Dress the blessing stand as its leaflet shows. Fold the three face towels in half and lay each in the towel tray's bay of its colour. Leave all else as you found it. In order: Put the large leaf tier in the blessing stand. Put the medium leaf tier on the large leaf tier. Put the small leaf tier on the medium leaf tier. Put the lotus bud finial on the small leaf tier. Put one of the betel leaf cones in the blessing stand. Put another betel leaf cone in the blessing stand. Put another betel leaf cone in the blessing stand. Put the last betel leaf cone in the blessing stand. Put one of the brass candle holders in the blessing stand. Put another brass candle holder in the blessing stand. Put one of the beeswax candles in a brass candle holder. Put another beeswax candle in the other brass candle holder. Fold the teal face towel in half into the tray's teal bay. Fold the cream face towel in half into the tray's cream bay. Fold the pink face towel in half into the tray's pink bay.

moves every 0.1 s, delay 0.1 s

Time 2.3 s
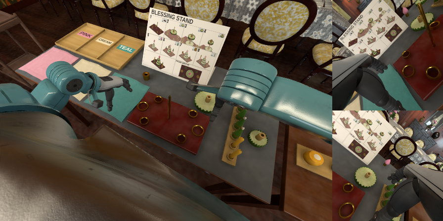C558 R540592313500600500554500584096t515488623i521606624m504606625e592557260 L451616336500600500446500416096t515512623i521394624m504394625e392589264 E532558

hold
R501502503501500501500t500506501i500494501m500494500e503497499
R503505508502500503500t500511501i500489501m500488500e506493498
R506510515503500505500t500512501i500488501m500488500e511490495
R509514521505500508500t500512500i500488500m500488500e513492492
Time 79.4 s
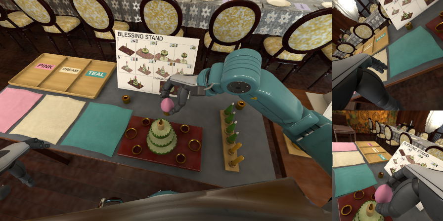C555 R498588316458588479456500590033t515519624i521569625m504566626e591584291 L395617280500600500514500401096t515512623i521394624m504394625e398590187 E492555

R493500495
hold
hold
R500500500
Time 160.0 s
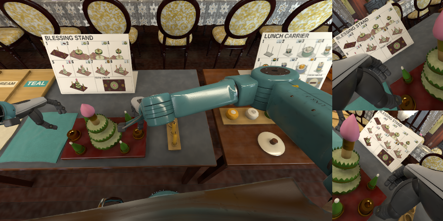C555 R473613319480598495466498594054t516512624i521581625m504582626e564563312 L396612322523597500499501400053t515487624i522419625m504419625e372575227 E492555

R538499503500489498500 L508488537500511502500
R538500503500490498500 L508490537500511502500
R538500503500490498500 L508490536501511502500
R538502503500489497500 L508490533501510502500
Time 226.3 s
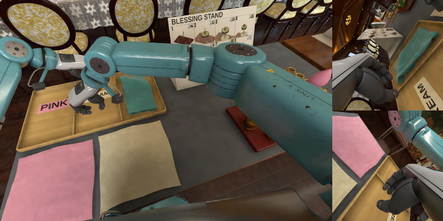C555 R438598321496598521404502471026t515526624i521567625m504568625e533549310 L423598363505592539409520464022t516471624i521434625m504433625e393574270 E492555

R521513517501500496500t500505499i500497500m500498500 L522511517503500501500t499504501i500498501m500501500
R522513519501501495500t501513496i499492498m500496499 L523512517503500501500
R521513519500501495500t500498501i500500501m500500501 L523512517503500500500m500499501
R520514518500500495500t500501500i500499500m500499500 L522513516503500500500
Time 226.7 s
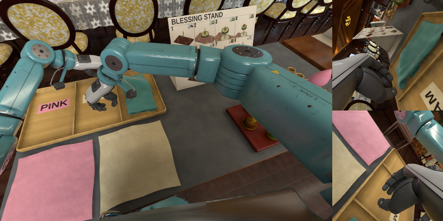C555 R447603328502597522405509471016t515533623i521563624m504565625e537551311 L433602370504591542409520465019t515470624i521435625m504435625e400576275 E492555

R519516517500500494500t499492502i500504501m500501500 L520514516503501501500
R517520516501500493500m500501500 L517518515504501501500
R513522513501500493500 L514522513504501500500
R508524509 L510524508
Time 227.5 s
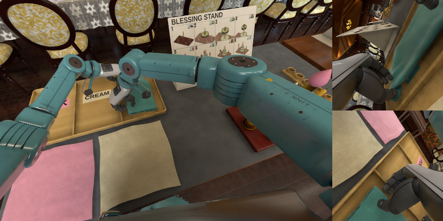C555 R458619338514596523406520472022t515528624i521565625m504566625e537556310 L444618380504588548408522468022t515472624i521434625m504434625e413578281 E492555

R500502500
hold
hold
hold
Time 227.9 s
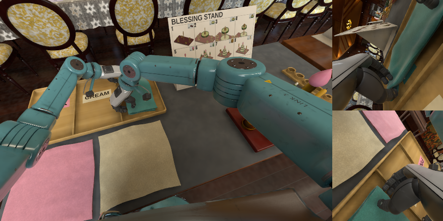C555 R458621338514596523406520472022t515528624i521565625m504566625e537557310 L444619379504588548408522468022t515472624i521434625m504434625e413578281 E492555

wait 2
R501502501 L501501500
R503503501 L501502501
R504504501500501499500 L502504501
R504505502m500500501 L502504501
R502504501
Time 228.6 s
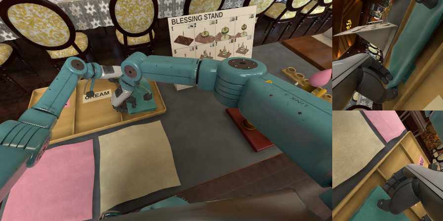C555 R458621338514596523406520472022t515528624i521565625m504565625e538557310 L444620380504588548408522468022t515472624i521434625m504434625e414578281 E492555

R500500500500500500500 L500500500
hold
Rm500502500
Ri501501501
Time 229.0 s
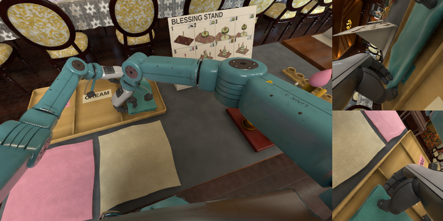C555 R459621339514596523406520473022t515528624i521565625m504565625e538557310 L445620380504588548408522468022t515472624i521435625m504434625e414579281 E492555

Li501499500
hold
Ri500499500m500499500 Li501500500m500501500
Rt501504500i500495500m500495500 Lt500496500i500504500m500505500
R501501500i500494500 L502500501m500505500
R502501501500500499500i500494500m500495500 L503500501i499505500m500505500
R503501501t500503501i500494500m500495500 L503501501t500497500i500505500m500505500
R502500501t500503501i500494500m500495500 L502501501t500497500i500505500m500505500
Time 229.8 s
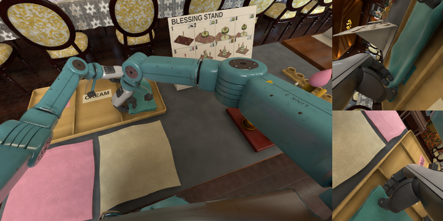C555 R459621339514596523406521472014t515532624i521560626m504561625e538557310 L445620380504588548408522468015t515468624i521438625m504439626e414578281 E492555

Rt500504500i500494500m500494500 Lt500497501i500505500m500506500
Rt500506500i500493500m500494500 Lt500496501i500506500m500506500
Rt500507500i500493499m500494500 Lt500495500i500507500m500506500
Rt500506499i499493498m500493499 Lt500493499i500508499m500506499
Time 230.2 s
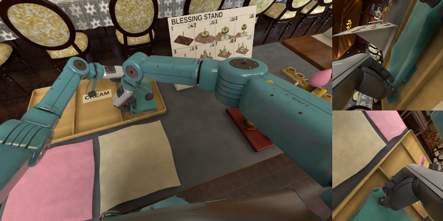C555 R460621339515596523406521472006t515534625i522554626m504556626e539557310 L446620380504588548408522468007t515465625i521442626m504446626e415578282 E492555

Rt500503498i499494498m500491498 Lt500492499i500509498m500507499
Rt501514496i499492497m500494497 Lt501494499m500504499
Rt502524493i498488495m501493495 Lt502486495i499510496m501506497
Rt503531489i498483493m501492495 Lt502477491i498516494m501509495
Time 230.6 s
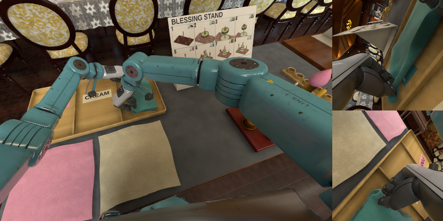C555 R460621339515596523406521472002t515533625i522551626m504550626e539557310 L446620380504588548408522468001t515464626i522447626m504449627e415578282 E492555

Rt503530488i498482492 Lt503472488i497519492m501511494
hold
hold
hold
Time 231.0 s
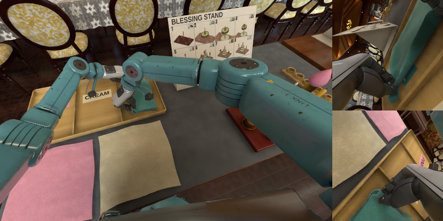C555 R460621339515596523406521472000t515536626i521551626m504550626e539557310 L446620380504588548408522468000t516463625i523449626m504451626e415578282 E492555

R500498500500500501500 L500499499
R500494500499500502500 L500495499
R499489500499499502500 L499491499500500501500
R499486500499499503500 L499486500500500502500
R498484499499500503500 L497484499
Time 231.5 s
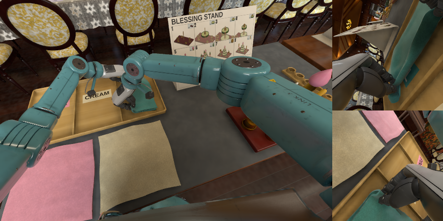C555 R460619339513597522406519472000t515536625i521552626m504550626e540556310 L446618380504588548408522468000t516463625i523449626m504451626e414578281 E492555

R497482499499500503500 L497483499499500502500
R496482499499501504500 L496483498499499502500
R495483498499502504500 L495483498499500502500
R494483498499503504500 L494484498499500503500
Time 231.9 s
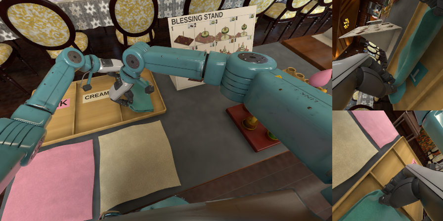C555 R458612338508598521405514472000t515536625i521552626m504550626e542554311 L444611379501588547407519467000t516463625i523449626m504451626e411576281 E492555

R493484498499503504500 L493484498499500503500
R492484497499503504500 L492485497499500503500
R492484497499503504500 L492484497499500503500
R492484497499503504500 L492485497499500503500
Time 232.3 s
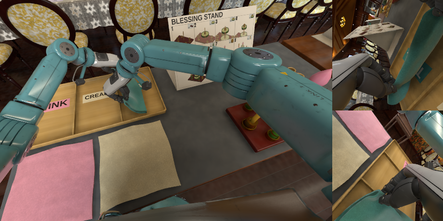C555 R455605337503598519403508476000t514536625i521552626m504550626e543552312 L441604378497589546407514467000t516463625i523449626m504451626e408574282 E492555

R492485498499503505500e501492502 L491486497498500503500
R491485497499503505500e499493502 L491486497498500503500
R490486496499503504500 L491485497499500503500
R490486496499503504500m501492495 L490487497499500503500
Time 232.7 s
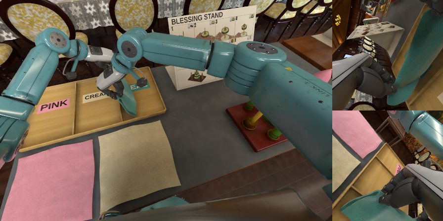C555 R451598336497598518402501480000t514536625i521552626m504550626e543550312 L437598377493590544406510466000t516463625i523449626m504451626e405570282 E492555

R490486497499503504500 L489487497499500503500
R489486496499503504500 L490486496499500503500
R489487495499503504500 L490487496499500503500
R490488495500502504500 L490489496499500503500
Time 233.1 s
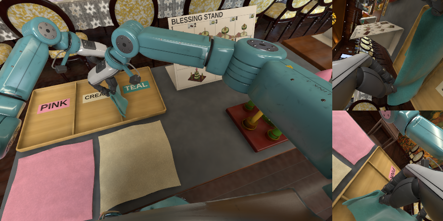C555 R447592334493598516401495485000t514537625i521552626m505551626e542548312 L433592375489590543406505466000t516463625i523449626m504451626e403567282 E492555

R492490497500502504500 L491490497499500503500
R494492498500502503500 L493493498499500502500
R496495499500501502500 L495495499499500502500t502472488
R497497499
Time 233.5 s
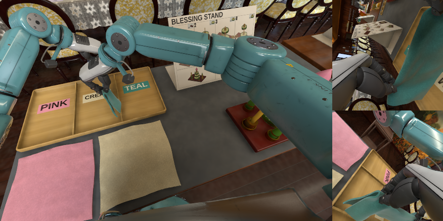C555 R443588333488598516401490488000t514537625i521552626m505551626e541547312 L429588374486590542406501466000t516463625i523449626m504451626e401565282 E492555

hold
hold
hold
hold
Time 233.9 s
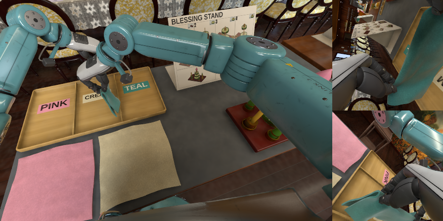C555 R442587333487598516401489488000t514537625i521552626m505551626e541547312 L429587374485590541406500466000t516463625i523449626m504451626e400564282 E492555

hold
hold
hold
hold
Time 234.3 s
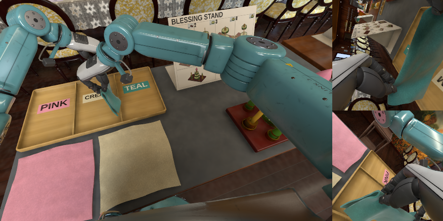C555 R442587333487598516401489488000t514537625i521552626m505551626e541547312 L429587374485590541406500466000t516463625i523449626m504451626e400564282 E492555

hold
hold
hold
hold
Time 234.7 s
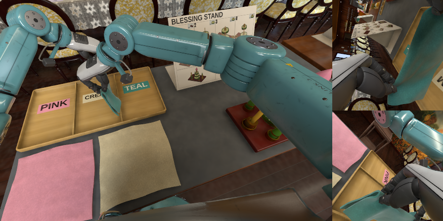C555 R442587333487598516401489488000t514537625i521552626m505551626e541547312 L429587374485590541406500466000t516463625i523449626m504451626e400564282 E492555

hold
hold
hold
hold
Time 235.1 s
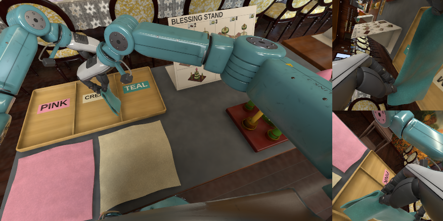C555 R442587333487598516401489488000t514537625i521552626m505551626e541547312 L429587374485590541406500466000t516463625i523449626m504451626e400564282 E492555

hold
hold
hold
hold
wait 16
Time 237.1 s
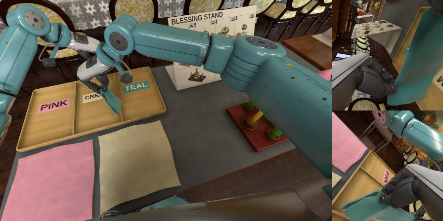C555 R442587333487598516401489488000t514537625i521552626m505551626e541547312 L429587374485590541406500466000t516463625i523449626m504451626e400564282 E492555

hold
hold
hold
hold
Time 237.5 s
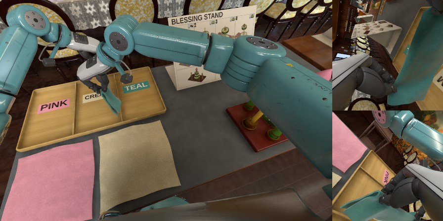C555 R442587333487598516401489488000t514537625i521552626m505551626e541547312 L429587374485590541406500466000t516463625i523449626m504451626e400564282 E492555

hold
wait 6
R498501499 L497501499
R494502498 L494502498
R490504497499501501500 L490503496
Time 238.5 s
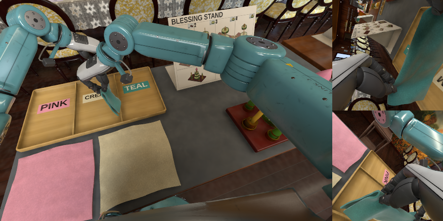C555 R442587333487598516401489488000t514537625i521552626m505551626e541547312 L428587374485590541406500466000t516463625i523449626m504451626e400564282 E492555

R487505496e489495498 L487504496
R487507496e489492498 L486507496500501500500
R488509496e489497497 L487510496
R493514498e494506497 L493514498
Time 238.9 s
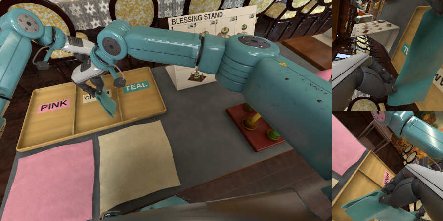C555 R437589331487598516401488489000t514537625i521552626m505551626e536546311 L423589372485590541406500467000t516463625i523449626m504451626e398565280 E492555

R500515500e500508499 L500515500
R508513502 L508513503
R513509504 L513508504
R516504505 L517504505
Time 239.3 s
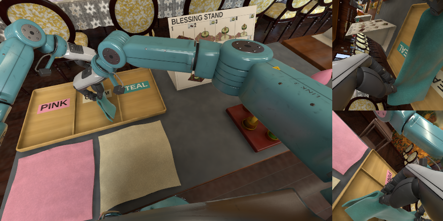C555 R437595331487598516401488489000t514537625i521552626m505551626e536548311 L423595372485590541406500467000t516463625i523449626m504451626e398568279 E492555

R517501506 L517502506
R517500506 L517500506
R517500506 L517499506
R518500506 L518500506
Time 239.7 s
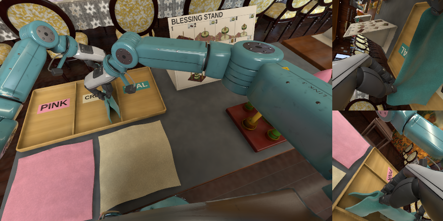C555 R443596333486598516401488489000t514537625i521552626m505551626e543549312 L430596374485590541406500467000t516463625i523449626m504451626e402568281 E492555

R518500506 L517500506
R517500506 L517500506
R517500505 L517500506
R517501505 L518500505
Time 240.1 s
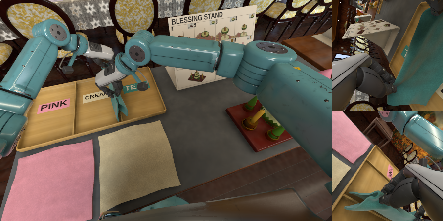C555 R451596336486598516401488489000t514537625i521552626m505551626e549550313 L437596377485590541406500467000t516463625i523449626m504451626e406567284 E492555

R517501506 L517501505
R517502506 L517502506
R517503506 L517503506
R517504506 L517503506
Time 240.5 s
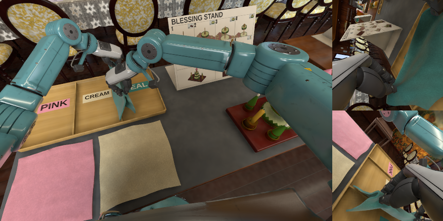C555 R458596338486598516401488489000t514537625i521552626m505551626e556551314 L444597379485590541406500467000t516463625i523449626m504451626e411567287 E492555

R516504505 L516504505
R516506505 L516506505
R516507506 L516507505
R515508505 L515508505
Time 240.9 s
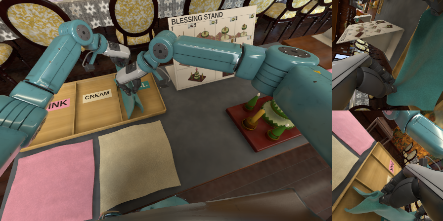C555 R465598341487598516401488489000t514537625i521552626m505551626e562553313 L451598381485590541406500467000t516463625i523449626m504451626e417566289 E492555

R515509505 L514509505
R513509504 L513509505
R511508504 L511508504
R508506503 L509506503
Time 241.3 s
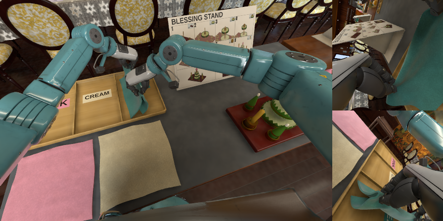C555 R471602343486598516401488489000t514537625i521552626m505551626e567555312 L457602384485590541406500467000t516463625i523449626m504451626e422566291 E492555

R506504502 L505504502
hold
L501500500
R500500500
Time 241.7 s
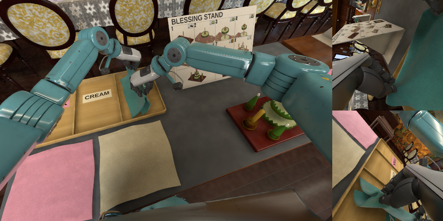C555 R474604343486598516401488489000t514537625i521552626m505551626e569556312 L460604384485590541406500467000t516463625i523449626m504451626e425566291 E492555

hold
hold
R497497500 L497497500
R495493499 L494493499
R491488498 L491488498500500499500
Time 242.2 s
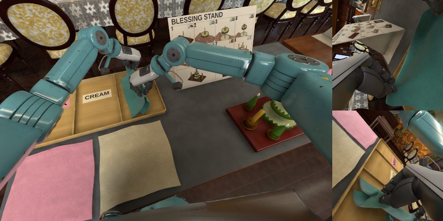C555 R473603343487598516401488489000t514537625i521552626m505551626e568556312 L459603384485590541406500467000t516463625i523449626m504451626e424566291 E492555

R489485497 L489486498
R486484497 L486484497
R484483496500500501500 L484483496
R483484496e487489503 L483484496
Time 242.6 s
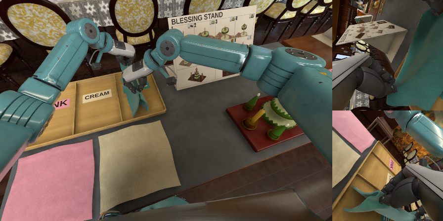C555 R468597342487598516401488489000t514537625i521552626m505551626e565553313 L454597383486590542406501467000t516463625i523449626m504451626e420565291 E492555

R482486495 L482486495
R481487494 L480488494
R479490493 L480490494
R479491493 L479492494
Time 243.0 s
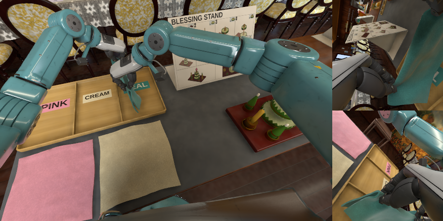C555 R460591340486598516401488489000t514537625i521552626m505551626e559549314 L446591381486590542406501467000t516463625i523449626m504451626e414564289 E492555

R479492493 L479493493
R478494493 L478494492
R478496492 L478496493e483499493
R478498492 L477498493e483499492
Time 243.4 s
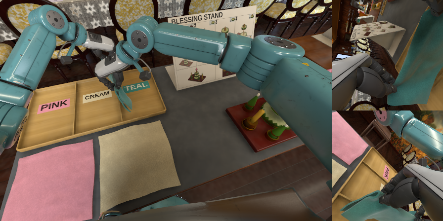C555 R451588337486598516401488489000t514537625i521552626m505551626e551547314 L437588378486590542406501467000t516463625i523449626m504451626e408564287 E492555

R478499492 L477499493
R477500492 L478500492
R478502493 L478502492
R480503493e481497496 L479503494
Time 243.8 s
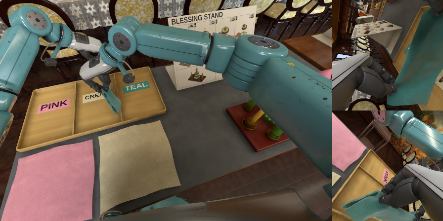C555 R441588334486598516401488489000t514537625i521552626m505551626e542547313 L428588375486590541406501467000t516463625i523449626m504451626e401564283 E492555

R482502494 L482502495
R487501495 L487501496
R492501497 L492501497
R496501499 L496501498
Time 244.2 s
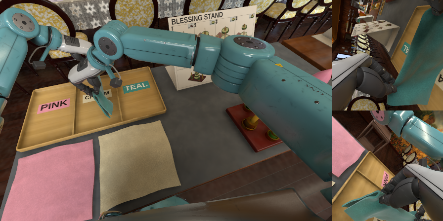C555 R435589331486598516401488489000t514537625i521552626m505551626e535546311 L421589373486590541406501467000t516463625i523449626m504451626e398564280 E492555

hold
hold
hold
hold
